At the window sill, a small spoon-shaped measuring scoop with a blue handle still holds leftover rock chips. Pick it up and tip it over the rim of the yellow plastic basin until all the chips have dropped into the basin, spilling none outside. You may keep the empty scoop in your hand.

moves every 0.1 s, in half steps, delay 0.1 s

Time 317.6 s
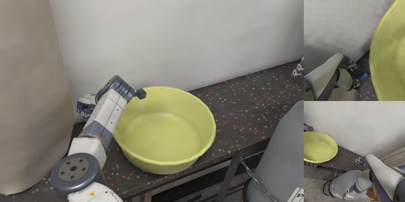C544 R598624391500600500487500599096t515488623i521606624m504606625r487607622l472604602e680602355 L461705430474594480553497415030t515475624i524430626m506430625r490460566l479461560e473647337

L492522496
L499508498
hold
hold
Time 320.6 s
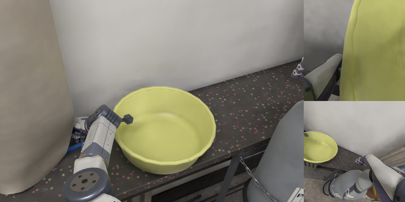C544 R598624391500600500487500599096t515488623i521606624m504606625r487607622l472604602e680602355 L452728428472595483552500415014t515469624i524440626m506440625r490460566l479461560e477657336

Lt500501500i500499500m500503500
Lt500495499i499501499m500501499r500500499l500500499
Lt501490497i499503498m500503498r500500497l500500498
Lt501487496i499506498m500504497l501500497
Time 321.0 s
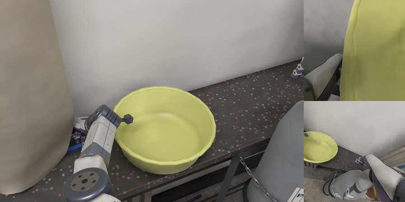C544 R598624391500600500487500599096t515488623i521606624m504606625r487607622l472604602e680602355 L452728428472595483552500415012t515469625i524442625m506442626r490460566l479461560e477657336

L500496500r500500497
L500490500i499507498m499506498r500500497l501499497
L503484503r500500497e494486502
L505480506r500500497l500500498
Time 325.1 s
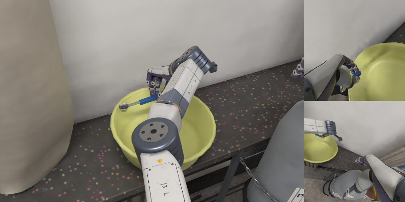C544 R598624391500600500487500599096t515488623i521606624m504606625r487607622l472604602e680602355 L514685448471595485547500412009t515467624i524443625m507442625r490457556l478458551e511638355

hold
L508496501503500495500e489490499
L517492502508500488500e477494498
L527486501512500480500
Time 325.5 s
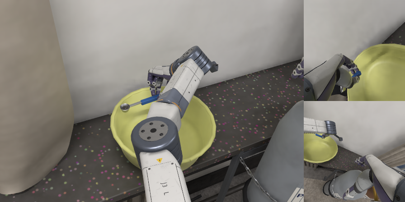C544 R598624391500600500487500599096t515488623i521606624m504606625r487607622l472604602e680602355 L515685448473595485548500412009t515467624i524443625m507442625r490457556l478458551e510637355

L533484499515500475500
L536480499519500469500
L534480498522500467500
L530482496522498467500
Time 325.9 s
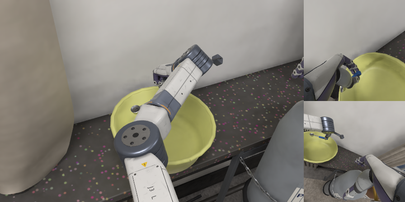C544 R598624391500600500487500599096t515488623i521606624m504606625r487607622l472604602e680602355 L522682448490599496548501412009t515467624i524443625m507442625r490457556l478458551e502638353

L528484493521498465500
L522482492521500465500
L518484490522500467500
L514486489522500467500
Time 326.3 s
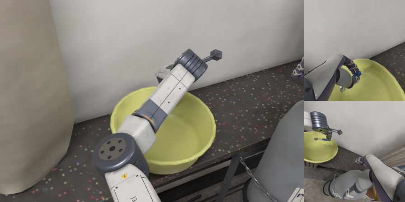C544 R598624391500600500487500599096t515488623i521606624m504606625r487607622l472604602e680602355 L530678448518597514549503413009t515467624i524443625m507442625r490457556l478458551e492644349

L510488487522500467500
L504490486522500467500
L500492484522500467500e457532463
L497492484522500467500
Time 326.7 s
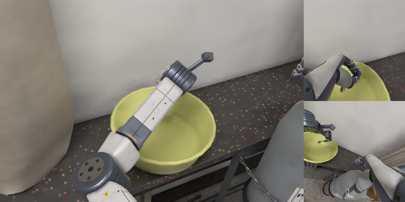C544 R598624391500600500487500599096t515488623i521606624m504606625r487607622l472604602e680602355 L532675446538589527550505414009t515467624i524443625m507442625r490457556l478458551e482651342

L496494483522500467500
L492498481520500468500
L488500479522500467500
L485500479522500467500
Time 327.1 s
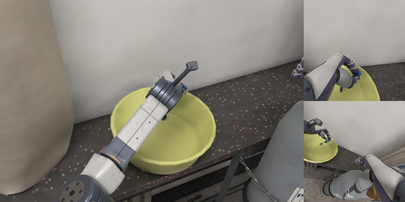C544 R598624391500600500487500599096t515488623i521606624m504606625r487607622l472604602e680602355 L531673442559569541552506415009t515467624i524443625m507442625r490457556l478458551e474659333

L484504480522500467500
L481506480522498467500
L479510478522498467500
L477510478523500465500
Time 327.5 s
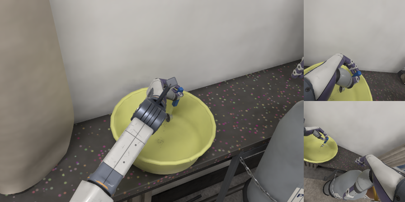C544 R598624391500600500487500599096t515488623i521606624m504606625r487607622l472604602e680602355 L529673439572549549554506416009t515467624i524443625m507443625r490457556l478458551e470669322

L474512477522500467500
L475514479522500469500
L476514481520500471500
L480512485515500477500
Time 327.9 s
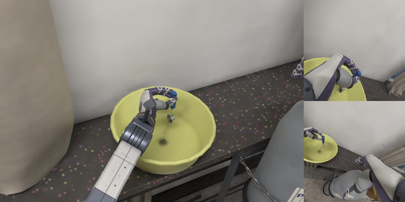C544 R598624391500600500487500599096t515488623i521606624m504606625r487607622l472604602e680602355 L523674434581519555555506417009t515467624i524443625m507443625r490457556l478458551e469678311

L487510490510498484500
L493506495505498491500
L499502498502500496500
hold
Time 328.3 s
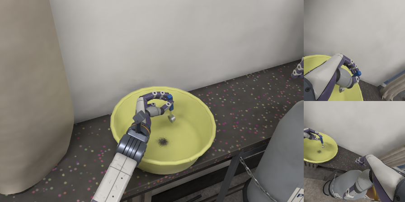C544 R598624391500600500487500599096t515488623i521606624m504606625r487607622l472604602e680602355 L521675432582507557557505418009t515467624i524443625m507443625r490457556l478458551e471683306

hold
hold
Lt502489497l501500502
hold
Ll501501501
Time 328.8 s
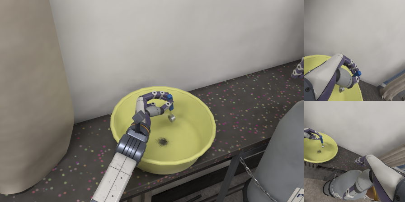C544 R598624391500600500487500599096t515488623i521606624m504606625r487607622l472604602e680602355 L521675432582507557557505418009t516467624i524443625m507443625r490457556l478458551e471683307

Ll501501501
hold
Ll501501501
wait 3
L507494505496500508500
L516488510488500517500
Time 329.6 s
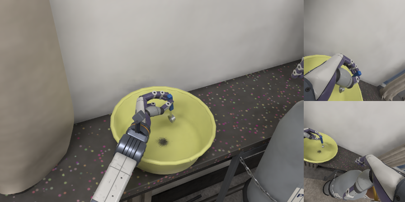C544 R598624391500600500487500599096t515488623i521606624m504606625r487607622l472604602e680602355 L521675432582507557557505418010t516468624i524443625m507443625r490457556l479460553e471683307

L526478520482500528500e486458540
L534472526475502536500e484438557
L534470532471502544500e490426570
L532474530467502548500
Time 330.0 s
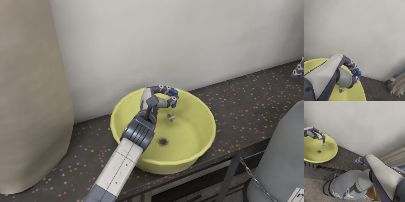C544 R598624391500600500487500599096t515488623i521606624m504606625r487607622l472604602e680602355 L525672435579529554555506417010t516468624i524443625m507443625r490457556l479460553e469675314

L529476533466500551500
L525480531466500551500
L518488529466502551500
L513492528465502549500
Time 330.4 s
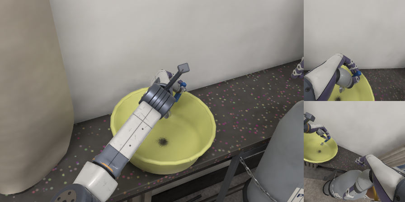C544 R598624391500600500487500599096t515488623i521606624m504606625r487607622l472604602e680602355 L531669442562566543552506415010t516468624i524443625m507443625r490457556l479460553e472659331

L506496526467500548500
L499500524468500549500
L490506519468500549500
L481508515468502549500
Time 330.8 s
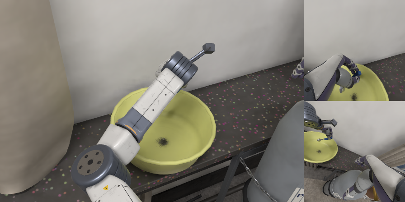C544 R598624391500600500487500599096t515488623i521606624m504606625r487607622l472604602e680602355 L531669446533591523550504413010t516468624i524443625m507443625r490457556l479460553e484645345

L469510512468502552500
L462514510469500551500
L455514505471500547500
L453514502473500543500
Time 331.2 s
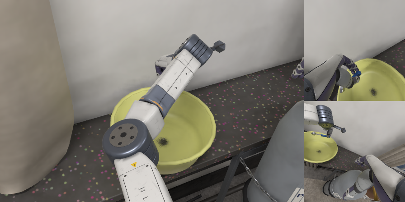C544 R598624391500600500487500599096t515488623i521606624m504606625r487607622l472604602e680602355 L524672448498600501548502412010t516468624i524443625m507443625r490457556l479460553e499635353

L459510500481500534500
L470506498486500524500
L483504498
L494502499
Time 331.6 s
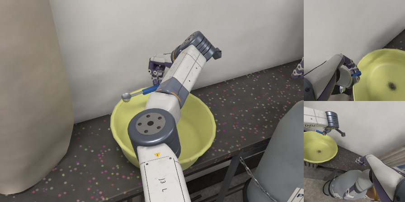C544 R598624391500600500487500599096t515488623i521606624m504606625r487607622l472604602e680602355 L515674448473595485548500412010t516468624i524443625m507443625r490457556l479460553e509631355

hold
hold
L500500500
hold
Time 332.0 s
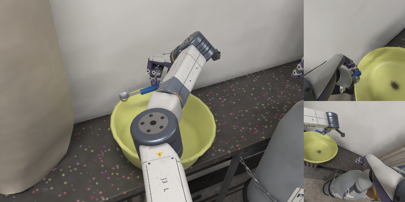C544 R598624391500600500487500599096t515488623i521606624m504606625r487607622l472604602e680602355 L514674448472595485548500412010t516468624i524443625m507443625r490457556l479460553e510631355

hold
hold
hold
hold
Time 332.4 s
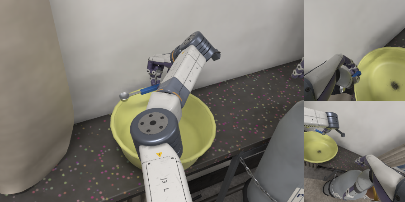C544 R598624391500600500487500599096t515488623i521606624m504606625r487607622l472604602e680602355 L514674448472595485548500412010t516468624i524443625m507443625r490457556l479460553e510631355

hold
hold
hold
hold
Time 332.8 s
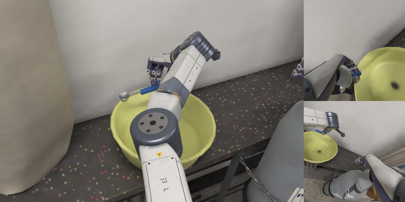C544 R598624391500600500487500599096t515488623i521606624m504606625r487607622l472604602e680602355 L514674448472595485548500412010t516468624i524443625m507443625r490457556l479460553e510631355

done
